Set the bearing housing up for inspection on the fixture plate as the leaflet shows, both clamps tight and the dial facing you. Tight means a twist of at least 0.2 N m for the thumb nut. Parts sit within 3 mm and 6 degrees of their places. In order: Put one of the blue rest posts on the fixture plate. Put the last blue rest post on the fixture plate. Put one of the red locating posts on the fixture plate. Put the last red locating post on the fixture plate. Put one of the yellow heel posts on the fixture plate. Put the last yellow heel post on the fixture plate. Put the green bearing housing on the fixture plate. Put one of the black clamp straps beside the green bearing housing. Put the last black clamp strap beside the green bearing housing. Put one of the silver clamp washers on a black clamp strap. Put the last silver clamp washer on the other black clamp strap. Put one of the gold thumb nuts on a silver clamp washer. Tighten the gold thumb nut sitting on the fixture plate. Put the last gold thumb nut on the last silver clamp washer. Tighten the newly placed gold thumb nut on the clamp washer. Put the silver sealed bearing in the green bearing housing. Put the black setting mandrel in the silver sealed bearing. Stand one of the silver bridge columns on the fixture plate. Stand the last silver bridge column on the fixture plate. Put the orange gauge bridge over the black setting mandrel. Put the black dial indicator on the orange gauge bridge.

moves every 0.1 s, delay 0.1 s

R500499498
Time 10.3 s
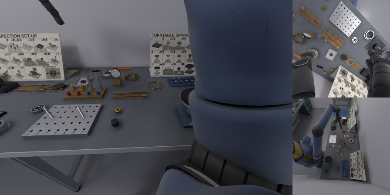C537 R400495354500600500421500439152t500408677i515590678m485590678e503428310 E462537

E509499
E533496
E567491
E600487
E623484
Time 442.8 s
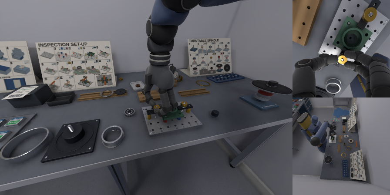C534 R509564324500600500553500415014t500481658i515517660m485518660e619464318 E497534

R499499500500549500500
R499499500500550500500e503504502
R499499499500549500500
R499499499500548500500e503503501
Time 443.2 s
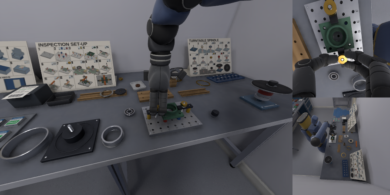C534 R510563325500600500483500401014t500481658i515517660m485518660e619464318 E497534

R499499499500548500500
R499499498500549500500e503503501
R499499499500550500500
R499499499500550500500e503503502
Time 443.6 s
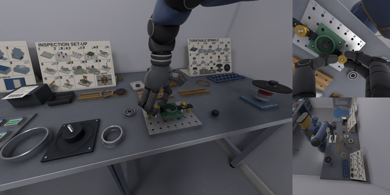C534 R510563324500600500423500436014t500481658i515517660m485518660e620465319 E497534

R499499499500549500500
R499499499500549500500e503503502
R499499499500548500500
R498499499500547500500e502503501
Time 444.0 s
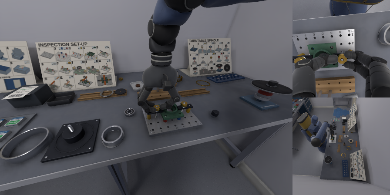C534 R510564324500600500400500503014t500480658i515517660m485518660e620466320 E497534

R498499499500548500500
R498499499500548500500e502503502
R498499499500543500500
R498499499500526500500
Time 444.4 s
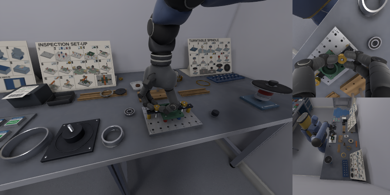C534 R510563323500600500426500567014t500480658i515517660m485517660e620467321 E497534

hold
R499499500500501500500
hold
hold
hold
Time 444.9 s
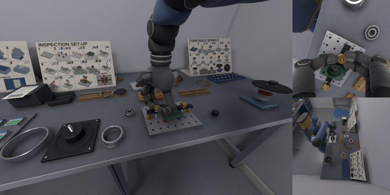C534 R510564323500600500443500582014t500480658i515516660m485517660e619467321 E497534

hold
hold
hold
R499499499500500500500
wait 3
Rt500505498m500495498
Rt500502499i500498499m500498499
Rt500499500i500501500m500501500
Rt500498500i500502500m500502500
Rt500497500i500503500m500503500
Rt500496500i500504500m500504500
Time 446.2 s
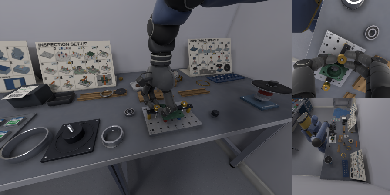C534 R510564323500600500443500582017t500478659i515518660m485519660e620467321 E497534

hold
Rt500499500i500503500
Ri500502500
Rm500501500
R499499499500499500500i500501500
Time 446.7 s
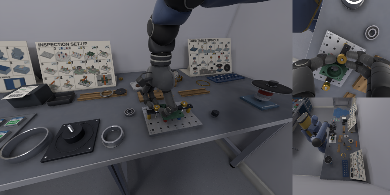C534 R510564323500600500443500582025t500475659i515522660m485522660e620467321 E497534

R500499500500484500500
R500499500500466500500
R500498500500456500500e503500497
R499498500501453500500
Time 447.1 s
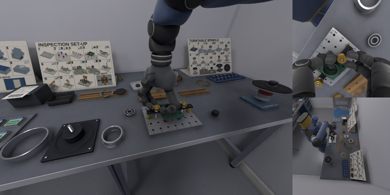C534 R510564323500600500425500567025t500475659i515523660m485523660e620468321 E497534

R499498500501451500500e502499497
R499500501500451499500
R499499501500451499500e501499498
R499499500500452500500
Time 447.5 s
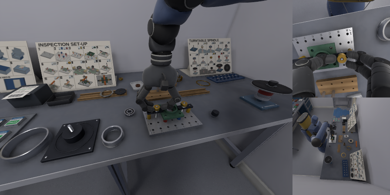C534 R510563324500600500400500502025t500475659i515523660m485523660e620467321 E497534

R499499499500452500500e503499497
R499499500500451499500
R498499500501451499500
R498499500501451500500e502499498
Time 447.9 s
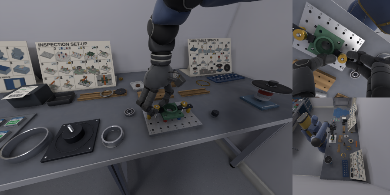C534 R510563324500600500429500430025t500475659i515523660m485523660e620466320 E497534

R498499500500451500500
R498498499500451500500e501499497
R498499499500451500500
R498499499500452500500e501499497
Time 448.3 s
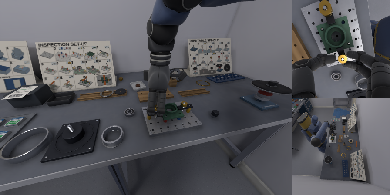C534 R510564325500600500484500401025t500475659i515523660m485523660e619465319 E497534

R498499499500452499500
R498499499501452499500
R498499499501451500500e502499498
R498500499500451500500
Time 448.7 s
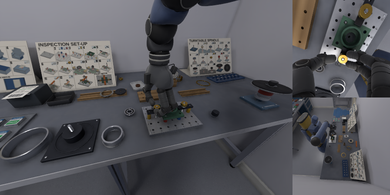C534 R509563325500600500552500415025t500475659i515523660m485523660e618464318 E497534

R498499498500452500500e502499497
R498499498500452500500
R499498498500451500500e503499496
R499499498500451500500
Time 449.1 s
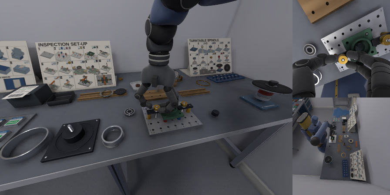C534 R508563324500600500598500479025t500475659i515523660m485523660e618463317 E497534

R499499498500451500500
R500499498500452500500e503499497
R500499498501452500500
R500498498501451500500
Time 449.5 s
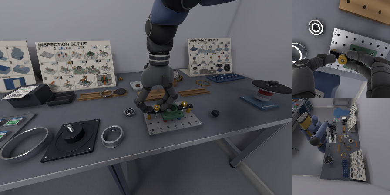C534 R508564324500600500592500540025t500475659i515523660m485523660e618462316 E497534

R500499498500451499500e502499497
R500499498500452499500
R500499498500452500500e503499496
R500499499500451500500
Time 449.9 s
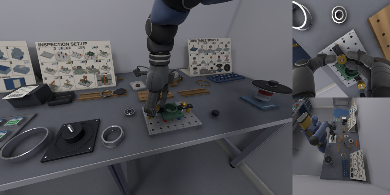C534 R509563323500600501535499594025t500475659i515523660m485523660e618461315 E497534

R500499499500462500500
R499499499500481500500
hold
hold
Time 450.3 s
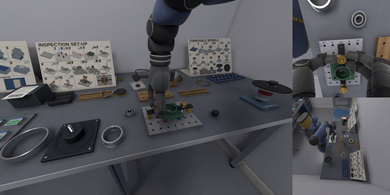C534 R509564323499600500491500600025t500475659i515523660m485523660e619461315 E497534

hold
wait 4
R501499499
Rt500505500i500496500m500496500
R501499499i500495500m500495500
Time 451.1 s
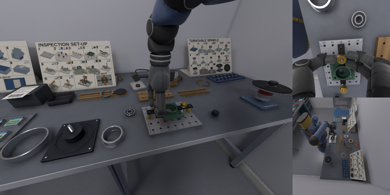C534 R509564323499600500492500600025t500475659i515523660m485523660e619461315 E497534

Rt500505500i500495500m500495500
Rt500499500i500495500m500495500
Ri500499500m500495500
Rt500500499m500499500
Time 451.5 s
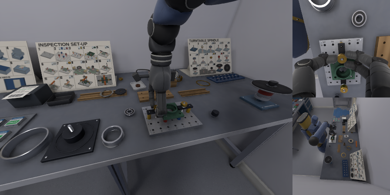C534 R510563323499600500492500600017t500479659i515519660m485518660e620461314 E497534

Rt500504497i500498498m500499498
Rt500507497i500496498m500497498
Rt500505498m500498498
R499498499500503500500t500505499m500497499
R499498499500520500500t500505498i500495498m500496498e501499498
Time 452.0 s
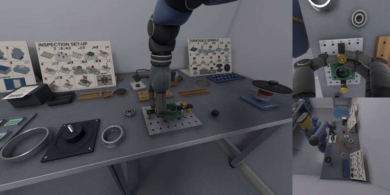C534 R510564323499600500492500600016t500479658i515518660m485517660e620461314 E497534

R498499500500539500500
R498499500500547500500t500506497
R498499500500548500500t500507497i500494498m500495498e501503502
R498499500500548500500
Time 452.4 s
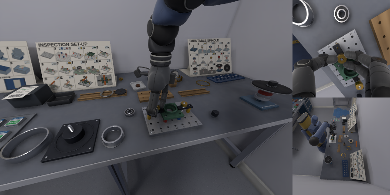C534 R509564323500600500545500589015t500479658i515517660m485517659e619462315 E497534

R498498500500549500500
R498498500500550500500e501503502
R498499501500550500500
R498499501500550500500e501503502
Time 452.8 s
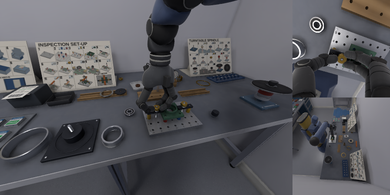C534 R509563323500600501593500537015t500480659i515517660m485517660e619462316 E497534

R499499502500550500500
R499499502500550500500e502503502
R499499502500550500500
R500499502500550500500
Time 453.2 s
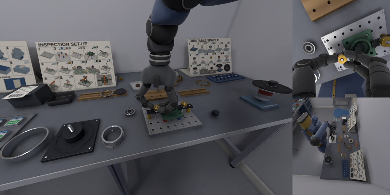C534 R509564324500600500594500466014t500480658i515517660m485517660e619463317 E497534

R500499501500550500500e503504502
R500498501500550500500
R500498501500550500500e504503501
R500498501500550500500
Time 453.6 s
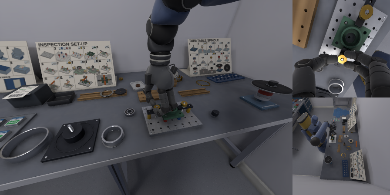C534 R509563324500600500547500412014t500480658i515517660m485517660e619464318 E497534

R501498501500550500500e504504501
R501499501500550500500
R501499500500550500500e505504501
R501499500500550500500
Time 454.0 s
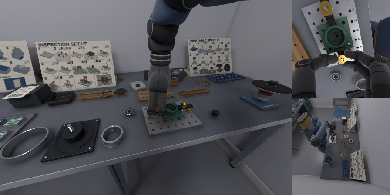C534 R510563325500600500476500403014t500481658i515518660m485518660e619465319 E497534

R500499500500549500500e504504501
R500499500500549501500
R500498499500549500500e505503501
R500498499500549500500
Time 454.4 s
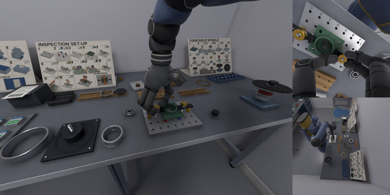C534 R510563324500600500418500443014t500481658i515518660m485517660e620466319 E497534

R500499499500548500500i500493496m500493497e503502502
R500499499500548500500
R500499499500548500500e503503501
R500499499500548500500
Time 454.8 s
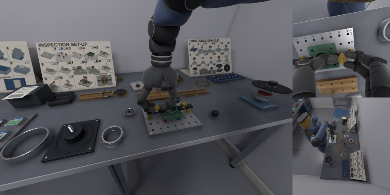C534 R510564324500600500401500510014t500480659i515517660m485517660e620467320 E497534

R500498499500547500500
R499499499500548500500e503504501
R499499499500545501500
R499498499500528501500
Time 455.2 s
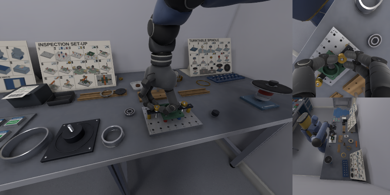C534 R510563323500600501430500572014t500480658i515517660m485516660e620467321 E497534

R499499499500510500500
hold
hold
hold
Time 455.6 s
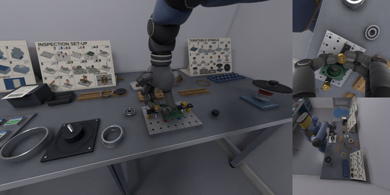C534 R510563323500600501443499582014t500480658i515517660m485516660e620467321 E497534

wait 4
Rt500505498i500495498m500496498
Rt500502499i500498499m500498499
Rt500499500i500501500m500501500
Rt500498500i500502500m500502500
Rt500497500i500503500m500503500
Rt500496500i500504500m500504500
hold
Rt500499500i500503500m500503500
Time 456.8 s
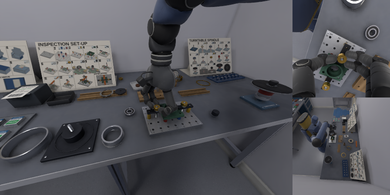C534 R510563323500600501443499582020t500477659i515520660m485519660e620467321 E497534

Rm500502500
Ri500501500
R500499499500498500500m500501500
R500499500500482500500e504499498
R500498500500464500500
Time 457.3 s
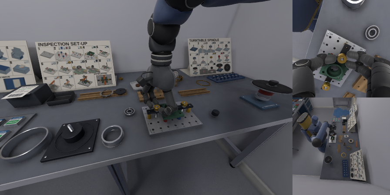C534 R510563323500600501442499582025t500475659i515523660m485523660e620468321 E497534

R499498500500454500500
R499499500500451499500e502500498
R499499500500451499500
R499499500500452500500e503499497
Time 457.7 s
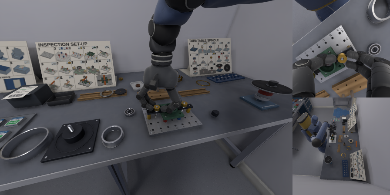C534 R510564324500600500409500542025t500475659i515523660m485523660e620467321 E497534

R500499500500452500500
R500499501501451500500
R499499501501451500500e501499498
R498499500500451499500
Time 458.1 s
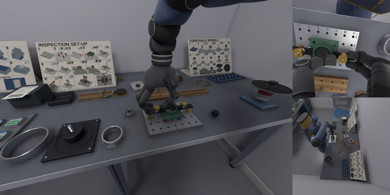C534 R511564324500600500407500464025t500475659i515523660m485523660e621467320 E497534

R498498499500451499500e500498497
R497498500500451500500
R498498500500452500500e502499498
R498499499501452500500
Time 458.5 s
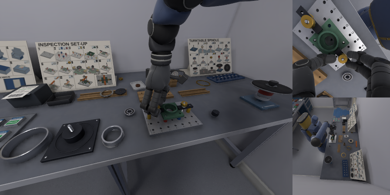C534 R510563324500600500446500416025t500475659i515523660m485523660e620465319 E497534

R498500499501451500500e501498498
R498500499500451499500
R498499499500452499500e500499498
R498499499500452500500
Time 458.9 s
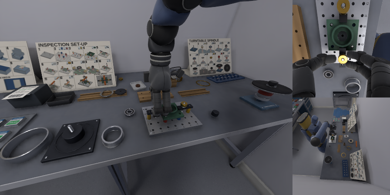C534 R510564325500600500523500403025t500475659i515523660m485523660e619464319 E497534

R498498498500451500500e503499497
R498498498500451500500
R498499498501451500500e501498497
R499499498501452500500
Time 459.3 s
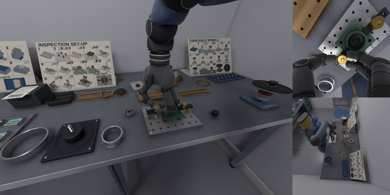C534 R509563324500600500581500442025t500475659i515523660m485523660e619463318 E497534

R499498498500452500500e502499497
R499499498500451500500
R499499498500451500500e502499497
R500499498500452499500
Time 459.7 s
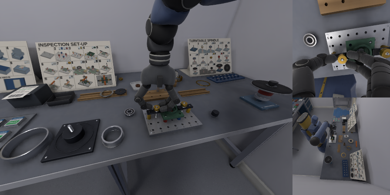C534 R509563324500600501600500509025t500475659i515523660m485523660e619462317 E497534

R500499498500452499500
R500499498500451500500e504500497
R500499498500451500500
R500499498500452500500e504500496
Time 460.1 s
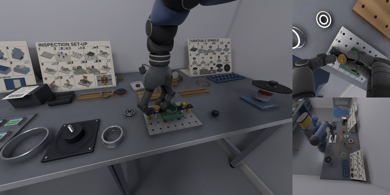C534 R509564323500600500569500572025t500475659i515523660m485523660e619461316 E497534

R500499499500452500500
R500499499500452500500e504500496
R500499498500465500500
hold
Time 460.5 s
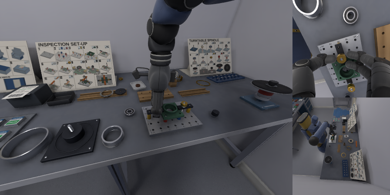C534 R509563323500600500514500599025t500475659i515523660m485523660e619461314 E497534

R499499499501497500500
hold
hold
hold
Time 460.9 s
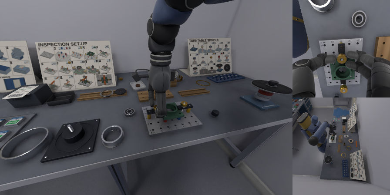C534 R509563323499600501492499600025t500475659i515523660m485523660e619460314 E497534

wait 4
R500499499
Rt500504500i500496500m500496500
Rt500505500i500495500m500495500
Rt500505500i500495500m500495500
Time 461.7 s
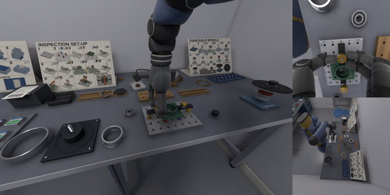C534 R510563323499600501492499600022t500477659i515522660m485521660e620460314 E497534

Rt500499500i500495500m500495500
Ri500499500m500495500
Rt500501498i500498499m500498499
Rt500505497i500497498m500498498
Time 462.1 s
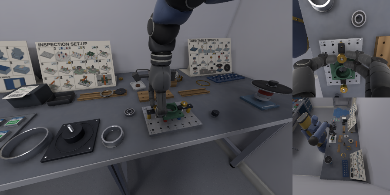C534 R510563323499600501492499600018t500477659i515518661m485517661e620460313 E497534

Rt500508496i500495497m500496497
Rt500505498i500497498m500498498
Rt500505499i500496499m500496499
hold
Rt500505498i500495498m500496498
Rm500495498
R499499499500503500500
R499499499500516500500
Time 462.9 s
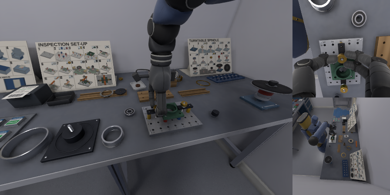C534 R510563323499600501492499600015t500480658i515518660m485517660e620460314 E497534

R498499499500530500500
R498499499500537500500t500506497e500502502
R498499500500539500500i500494497m500494497
R498499500500540500500e501502502
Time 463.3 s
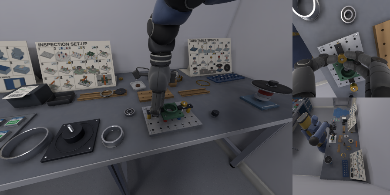C534 R509563323500600501528499596015t500480658i515517660m485517660e619461314 E497534

R499499500500539500500
R498498500500539500500
R498498500500539500500e502503502
R498498500500539500500
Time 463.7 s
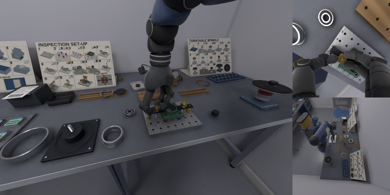C534 R509564323500600501571499570015t500480658i515517660m485517660e619462316 E497534

R499498501500539500500e503502501
R499498501500539500500
R498498501500539500500e502499498
R498498501500539500500e501489487
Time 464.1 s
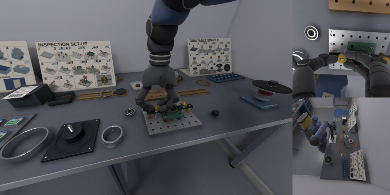C534 R509564324500600501599500513015t500480658i515517660m485517660e619462317 E497534

R499498501500540500500e502490487
R499498501500539500500
R499498501500539500500e504503500
R500498501501539500500
